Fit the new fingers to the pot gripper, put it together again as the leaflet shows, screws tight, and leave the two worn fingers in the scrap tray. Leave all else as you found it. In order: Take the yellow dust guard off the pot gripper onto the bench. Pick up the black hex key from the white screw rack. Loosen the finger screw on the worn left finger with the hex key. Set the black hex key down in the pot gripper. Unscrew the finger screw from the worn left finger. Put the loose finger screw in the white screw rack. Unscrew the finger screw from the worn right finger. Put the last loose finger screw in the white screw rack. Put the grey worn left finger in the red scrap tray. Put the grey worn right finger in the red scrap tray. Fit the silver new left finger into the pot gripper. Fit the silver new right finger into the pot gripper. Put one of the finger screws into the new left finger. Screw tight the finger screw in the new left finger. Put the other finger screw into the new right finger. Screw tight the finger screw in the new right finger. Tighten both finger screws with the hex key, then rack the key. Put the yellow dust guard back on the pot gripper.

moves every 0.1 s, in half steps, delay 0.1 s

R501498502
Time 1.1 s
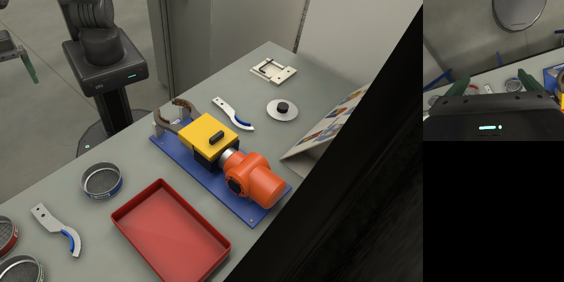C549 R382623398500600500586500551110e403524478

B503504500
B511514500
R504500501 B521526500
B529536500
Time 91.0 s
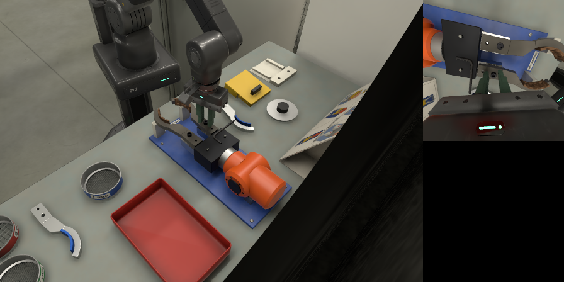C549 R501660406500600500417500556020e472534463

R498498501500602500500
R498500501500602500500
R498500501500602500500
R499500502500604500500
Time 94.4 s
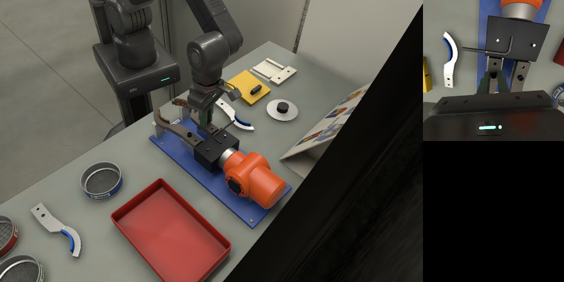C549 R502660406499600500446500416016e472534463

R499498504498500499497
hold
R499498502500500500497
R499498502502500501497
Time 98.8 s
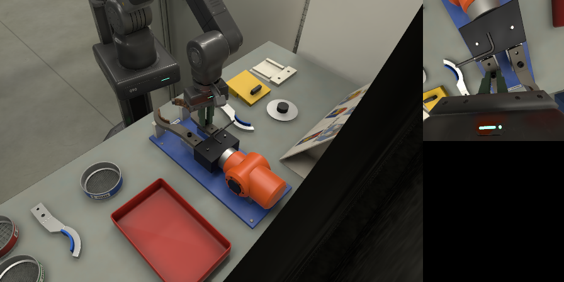C549 R502660406499600500411499454012e472534463

hold
R499496502500500500514
R499496502500500500508
hold
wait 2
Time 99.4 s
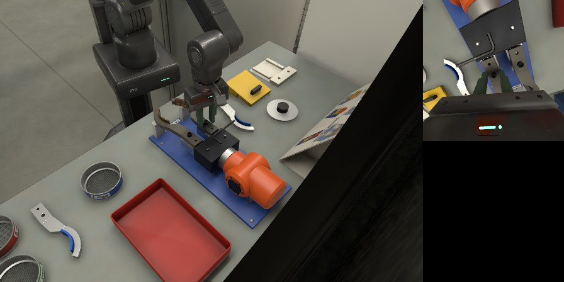C549 R502659406499600500411499454026e472534463

hold
hold
hold
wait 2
R498498501500522500500
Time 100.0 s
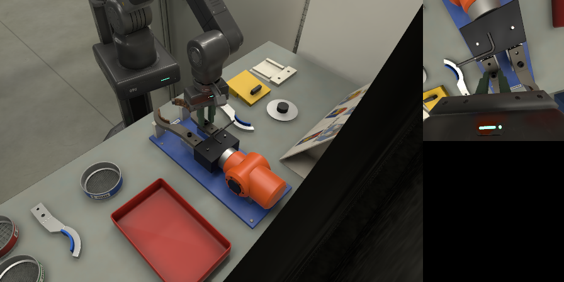C549 R502659406499600500411499454020e472534463

R498498501500546500500
R499498502498572499500
R499498502498592499500
R499498502501600498500
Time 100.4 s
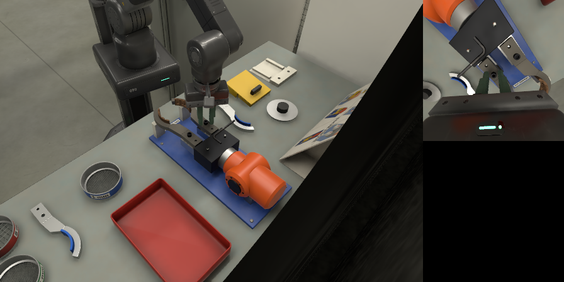C549 R502659406499600500400499493020e472534463

R498500501501602498500
R498500501500604500500
R499498502500604500500
R499498502500602500500
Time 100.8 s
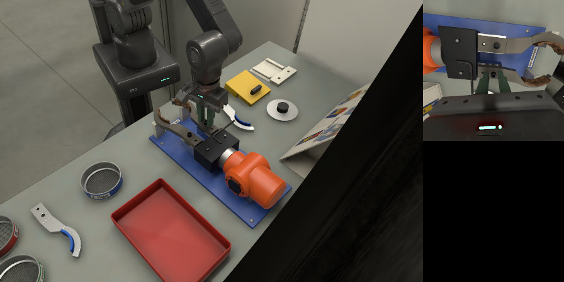C549 R501659405500600500423500564020e472534463

R498498501500602500500
R498500501500604500500
R499500502500604500500
R499500502500602500500
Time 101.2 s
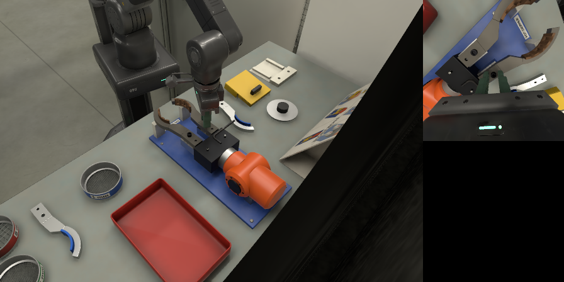C549 R501659406500600500490500599020e472534463

R499498502500602500500
R498498501500604500500
R498498501500604500500
R498498501500602500500
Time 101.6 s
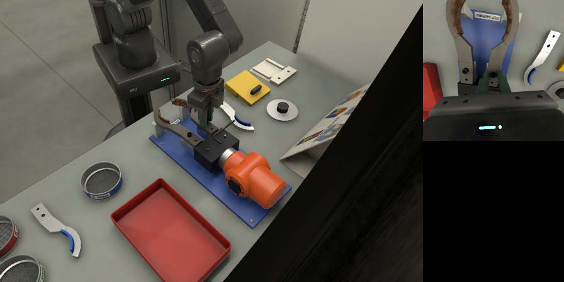C549 R501659406500600500562500579020e472534463

R499500502500602500500
R499500502498602499500
R499498502498604499500
R498498501501604498500
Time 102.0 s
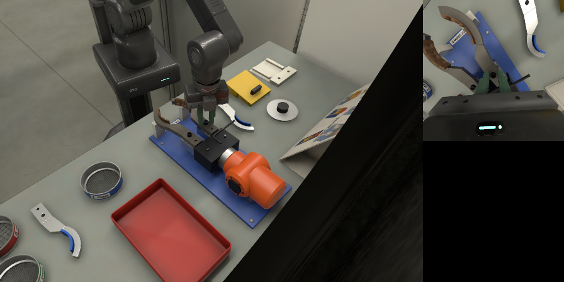C549 R501660406500600499599500514020e472534463

R498498501501602498500
R498500501500602500500
R499498502500602500500
R499498502500604500500
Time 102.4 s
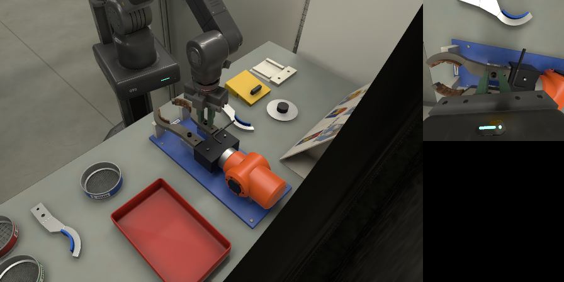C549 R501660406500600500581500442020e472534463

R499498502500604500500
R499500502498602499500
R498500501498602499500
R498498501500604500500
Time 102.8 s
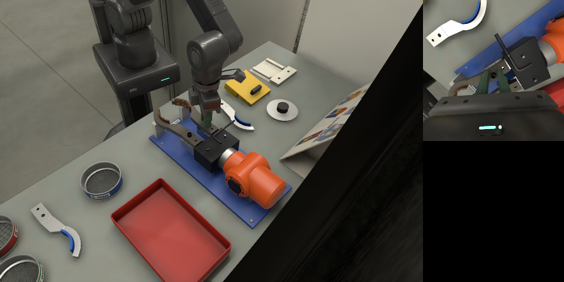C549 R502660406500600499518499402020e472534463

R500498500500600500500
R500498500500582500500
R499498502500558500500
R498500501498532499500
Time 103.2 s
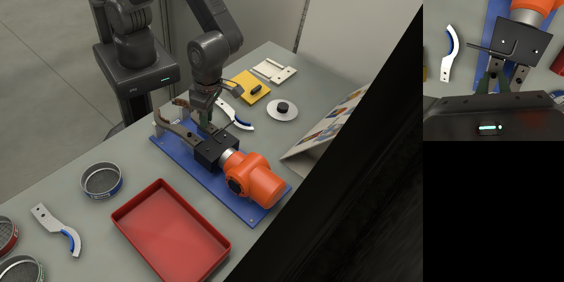C549 R502659406499600500453500411020e472534463

hold
hold
R499498502
R499498502500500500496
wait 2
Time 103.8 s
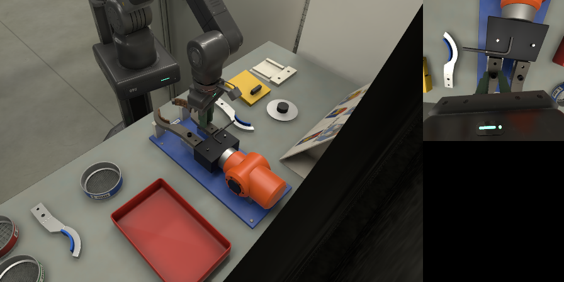C549 R502660406499600499446499416020e472534463

hold
R498498501500500500496
hold
R499498502500500500497
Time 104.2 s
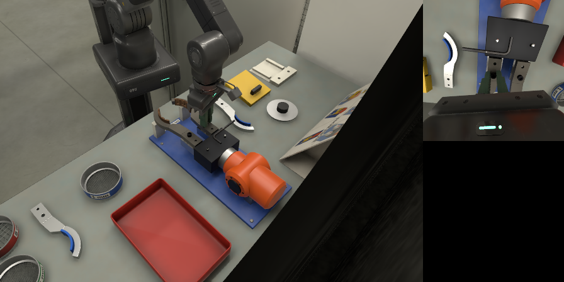C549 R502660406499600499446499416013e472534463

hold
R499498502500500500497
R498498501501500498497
R498498501501498498497
R498498501500500500497
R499498502500500500497
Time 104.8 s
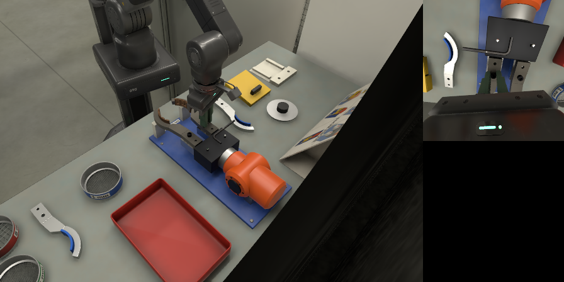C549 R502660406500600500446500416012e472534463

R499498502500496500497
R499498502500478500497
R498498501500456500497
R498498501500430500497
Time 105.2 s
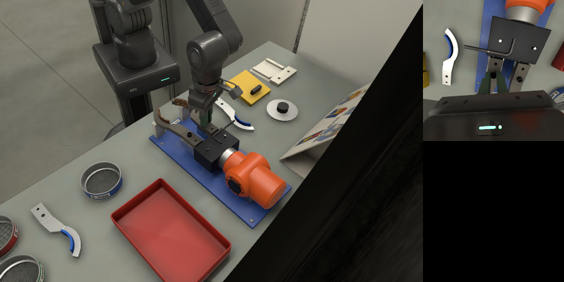C549 R502660406500600500456499410012e472534463

R498498501500408500497
R498498501500398500497
R498498501500398500497
R498498501499398502497
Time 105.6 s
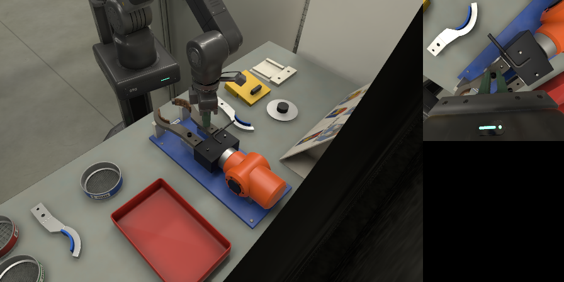C549 R502660406500600500521499402012e472534463

R498498501499398502497
R498498501500396500505
R498496501500396500500
R498496501500398500500
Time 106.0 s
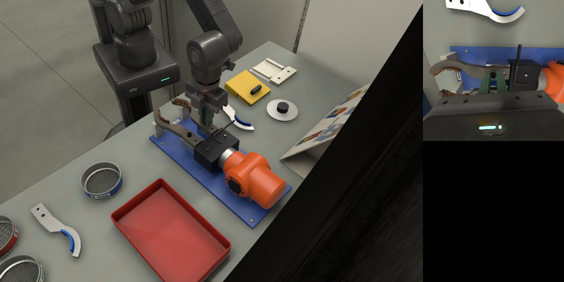C549 R501660406500600500588500453012e472534463

R498496499500398500500
R498496499500396500500
R498496499500396500500
R500496500500398500500
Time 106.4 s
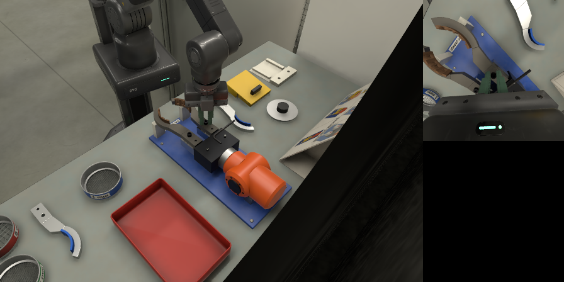C549 R501660406500600500598500518012e472534463

R500496500498398499500
R500496500498396499500
R500496500498396499500
R500496500500398500500
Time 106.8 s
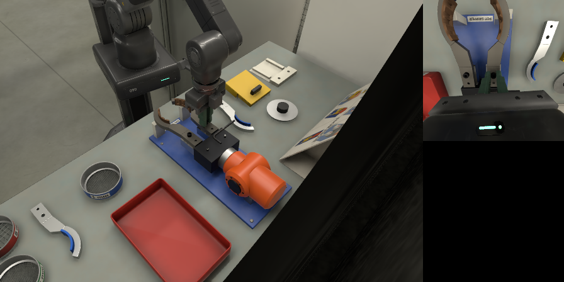C549 R501659406500600500558500581012e472534463

R500496500500398500500
R500496500500396500500
R499496502498396499500
R501496502498398499500
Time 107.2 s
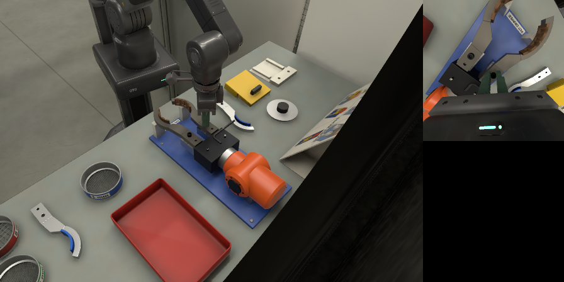C549 R501659406500600501485499599012e472534463

R501496502500398500500
R501496502500396500500
R499496502501396498500
R499496502501398498500
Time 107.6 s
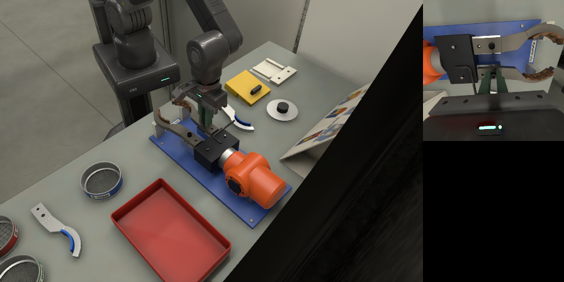C549 R501659405500600500415500553012e472534463

R499496502500398500500
R499496502500396500500
R499496504500400500500
R499494504500418500500
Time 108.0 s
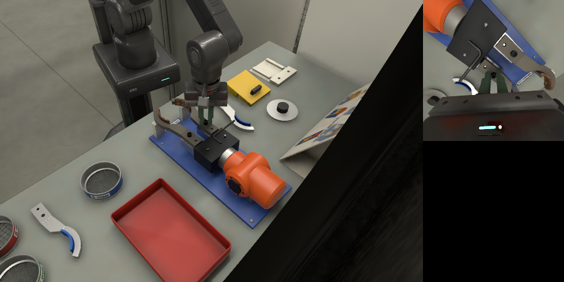C549 R501659405500600500401500489012e472534463

R499494504500442500500
R499496504500468500500
hold
hold
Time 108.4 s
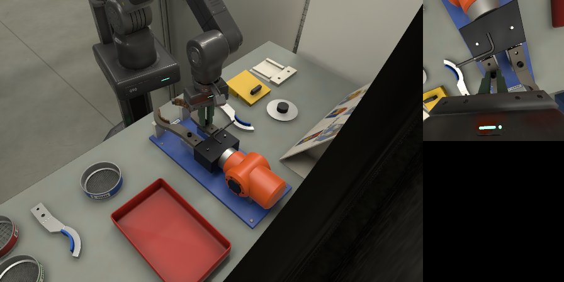C549 R502659405500600499411499454012e472534463

R499496504502500501515
R499496504502500501508
R499496504500502500500
R498496501
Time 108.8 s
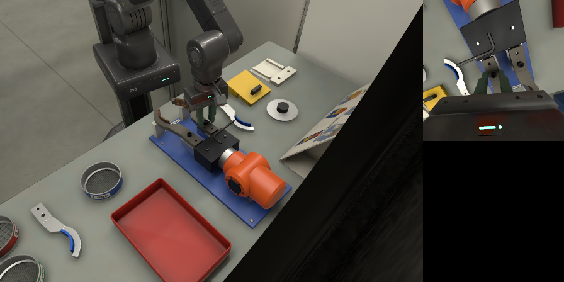C549 R502659406499600500411499454021e472534463

hold
hold
hold
hold
R499498502500522500500
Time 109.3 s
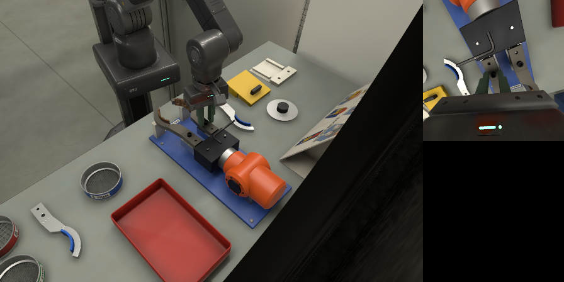C549 R501659406499600500411499454020e472534463

R499498502500546500500
R499500502500572500500
R499500502500592500500
R498498501500600500500
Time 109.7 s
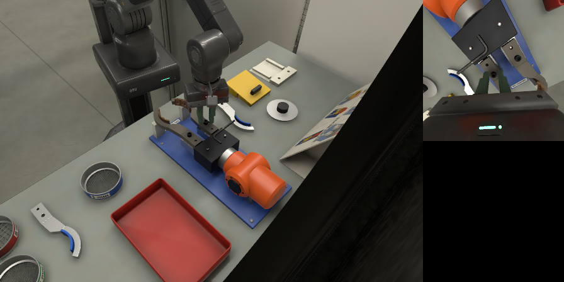C549 R502659406499600500401499484020e472534463

R498498501498602499500
R498498501498604499500
R499500502500604500500
R499500502501602498500
